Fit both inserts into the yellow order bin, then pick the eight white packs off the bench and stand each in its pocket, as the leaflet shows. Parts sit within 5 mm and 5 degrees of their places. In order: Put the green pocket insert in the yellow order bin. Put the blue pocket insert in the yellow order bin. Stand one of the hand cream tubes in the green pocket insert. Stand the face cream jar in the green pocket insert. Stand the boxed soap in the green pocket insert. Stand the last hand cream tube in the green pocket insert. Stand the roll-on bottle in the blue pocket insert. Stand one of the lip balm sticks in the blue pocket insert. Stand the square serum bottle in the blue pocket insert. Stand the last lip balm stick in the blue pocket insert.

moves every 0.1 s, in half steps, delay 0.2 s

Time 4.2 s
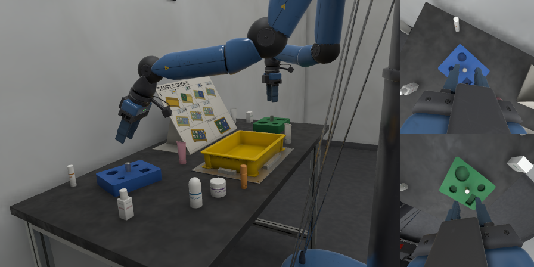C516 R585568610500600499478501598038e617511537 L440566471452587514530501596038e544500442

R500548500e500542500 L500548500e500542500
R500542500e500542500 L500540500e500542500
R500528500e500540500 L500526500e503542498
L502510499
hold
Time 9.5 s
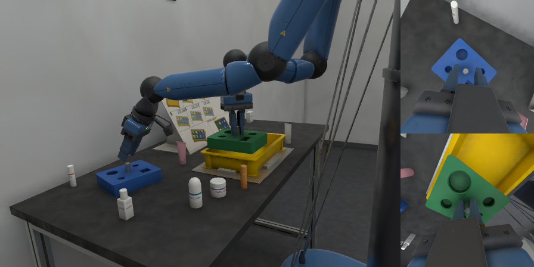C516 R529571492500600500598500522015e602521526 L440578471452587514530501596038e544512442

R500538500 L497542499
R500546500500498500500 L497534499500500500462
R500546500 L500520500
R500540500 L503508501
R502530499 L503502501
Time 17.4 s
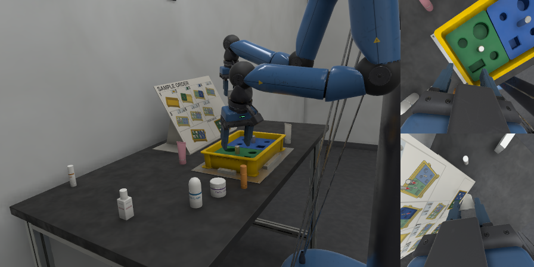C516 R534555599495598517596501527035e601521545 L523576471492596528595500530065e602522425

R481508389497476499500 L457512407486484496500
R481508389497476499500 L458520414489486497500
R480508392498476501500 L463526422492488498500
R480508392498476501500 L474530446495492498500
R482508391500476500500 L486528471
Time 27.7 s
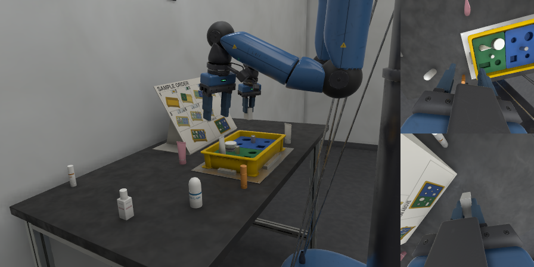C516 R553575594492598517590500543021e619523533 L509552466490598514580499560054e585523431

R479490402498440501500 L458518397498474501500
R480490403498440501500 L460526401498474501500
R481490405500442500500 L462538404498476501500
R481490402500442500500 L466552411498478501500
R481490402498442501500 L471568429498482501500
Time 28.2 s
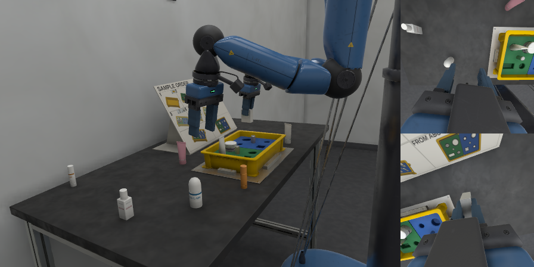C516 R548572567485598510554499584021e629523529 L499558439487598512564499577054e583523431

R481490402498442501500 L479576447498484501500
R480490401497442499500 L487566468498488501500
R480490401497442499500 L495548487
R481490398498440501500 L498526497498498501500
R482490395498440501500
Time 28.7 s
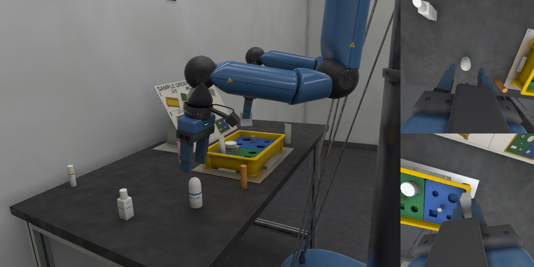C516 R543569540483598501501500600021e632522532 L494575427485598510554500584054e582523430

R481490394500442500500
R480492392500444500500
R479496390497444499500
R479498390497446499500
R481504389497450499500
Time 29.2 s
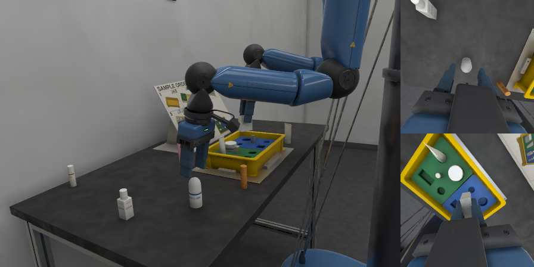C516 R538567511485598492449499586021e624523535 L494576427485598509554500584054e582523430

R482512391498454501500
R482524400500458500500
R486536414500464500500
R490540441497476499500
R493538472497488499500
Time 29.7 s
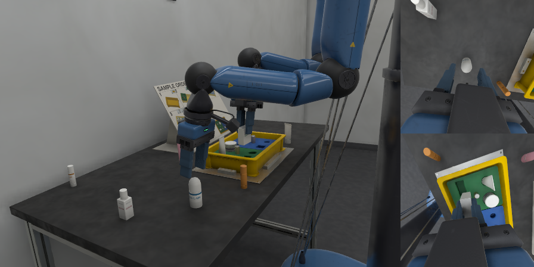C516 R534572483490599487418499558021e610523529 L494576427485598509554500584054e582523430

R497522490498494501500
hold
R501500502
hold
R500502500
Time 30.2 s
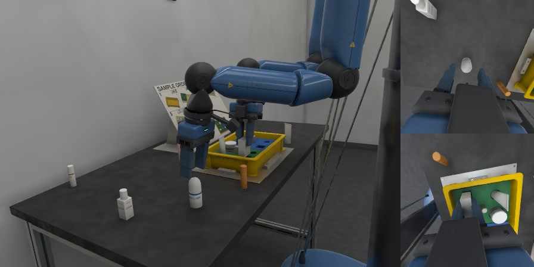C516 R533577480491598485415500553021e608522528 L494576427485598509554500584054e582523430

R500508500
R501516502502502499500
R501524502
R500524500
R500520500
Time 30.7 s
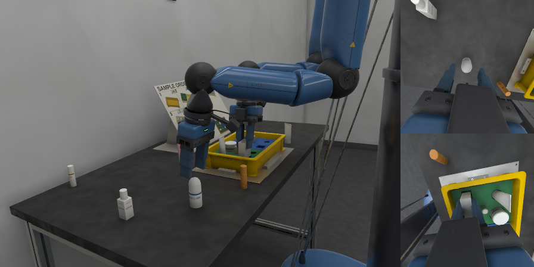C516 R533581480491599486416500554021e608522528 L494576427485598509554500584054e582523430

R500514500500500500512
R500508500
R500504500
hold
hold
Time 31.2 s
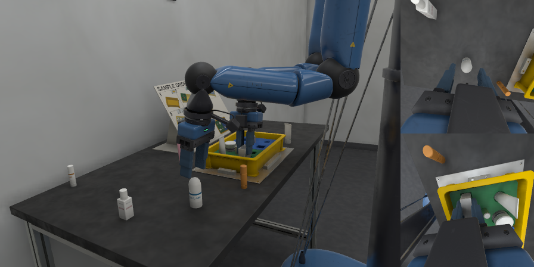C516 R533585480491599486416500554033e608522527 L494576427485598509554500584054e582523430

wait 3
R500476500
R505454504501504502500
R525454532501522502500
R547466558500540500500
R556478570500552500500
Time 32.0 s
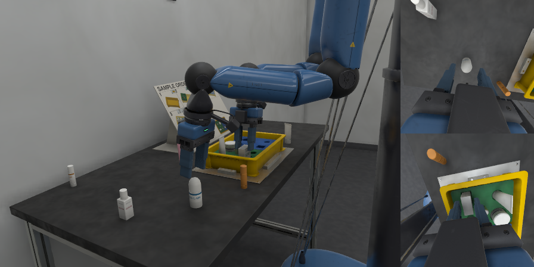C516 R533580480490599486416500555033e609522528 L494576427485598509554500584054e582523430

R557488571500558500503
R553494569500560500500
R548496565500560500505
R545496559500558500500
R546496557500558500500
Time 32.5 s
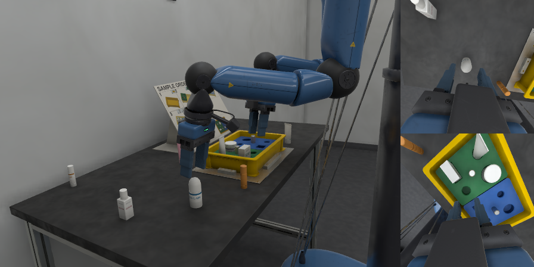C516 R549574500484598493456500590038e631522540 L494576427485598509554500584054e582523430

R547496558500558500500
R545498559500558500500
R544498558500558500500
R546498557502558499503
R547498558502558499500
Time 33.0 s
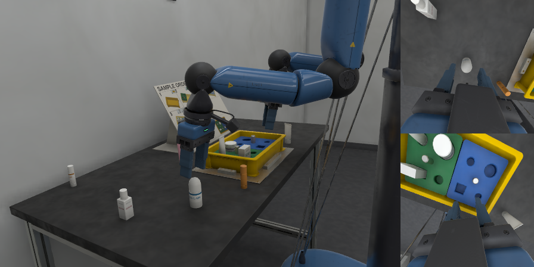C516 R561573516482598502511500599038e647518544 L494576427485598509554500584054e582523430

R548498560500558500500
R552498563500558500500
R556500567502556499500
R558502570503554501500
R557506569501550502500
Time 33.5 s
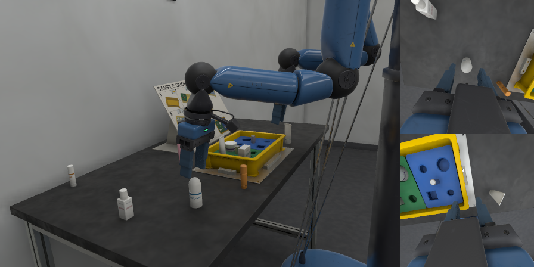C516 R575572533487599511562500578041e663512540 L494576427485598509554500584054e582523430

R547510554500534500500
R530514536502518499500
R514510517502508499500
hold
R499500503
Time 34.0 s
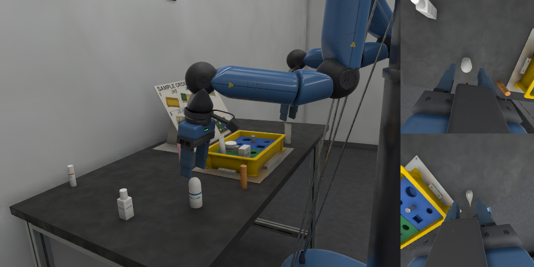C516 R587575547491598515585500553041e670507524 L494576427485598509554500584054e582523430

hold
hold
R499514498 L502500499
R499530498
R499540498
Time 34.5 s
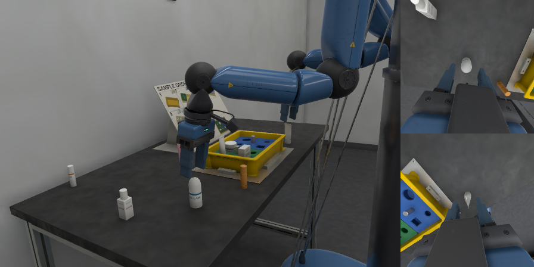C516 R587576548491598515585500553041e670507524 L494576427485598509554500584054e582523430

R500544500
R500538500
R500526500500498500460
R500516500
R500508500
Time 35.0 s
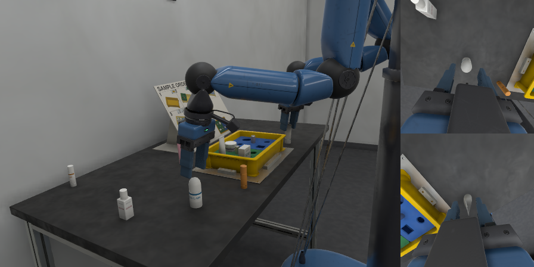C516 R586586548491598515585500553041e668508525 L494576427485598509554500584054e582523430

hold
R500500500
hold
hold
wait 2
R499480498500494500500
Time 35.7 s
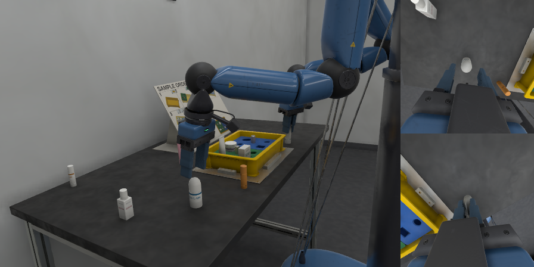C516 R586588548491598515584500554015e668509524 L494576427485598509554500584054e582523430

R497456495498484501500
R488436486498468501500
R479430475500454500500
R468438463502446499500
R460454454499444498500
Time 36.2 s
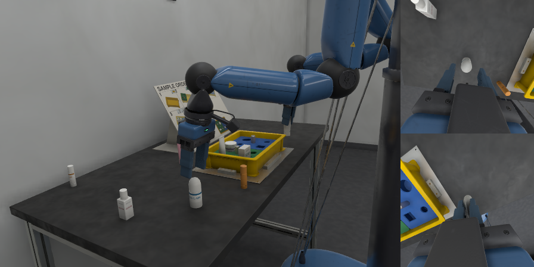C516 R584575544487598512570500572015e670507527 L494576427485598509554500584054e582523430

R456470451499444498500
R455480450500444500500
R456488447500444500500
R456494447497444499500
R457498449497444499500
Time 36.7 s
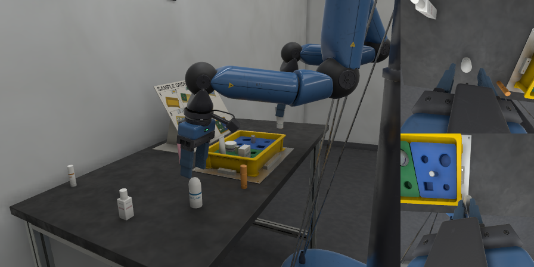C516 R572567531483598505523499597015e661513540 L494576427485598509554500584054e582523430

R460500449500444500500
R460502449500444500500
R457506449500444500500
R456506447500444500500
R458506446500446500500
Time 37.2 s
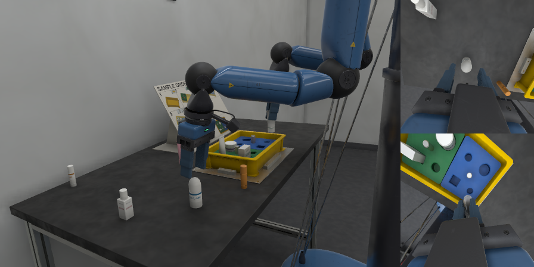C516 R561568516484599495469499595015e646519542 L494576427485598509554500584054e582523430

R454508443498446501500
R452510440497444499500
R449512439499446498500
R450516441500452500500
R460518454500468500500
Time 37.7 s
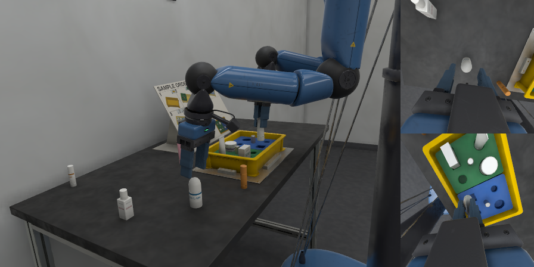C516 R548570500489599487425500566015e628523537 L494576427485598509554500584054e582523430

R475518468498484501500
R489510485498494501500
R498502497
hold
hold
